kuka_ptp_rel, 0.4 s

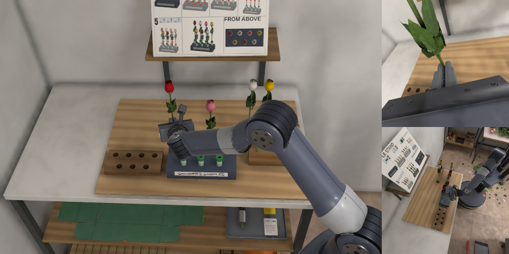R joints -17 52 72 92 -41 -67, 743 63 1019, 78 -44 -44, -49 -87 0, 4. Torso joints 529. Base. Camera -80 624 2014, 55 -42 -72, -65 -76 -5

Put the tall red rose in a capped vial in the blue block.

PTP_REL {A1 -0.06, A2 0.84, A3 -0.01, A4 -0.93, A5 -0.03, A6 1.27}
GRIP(0.1)
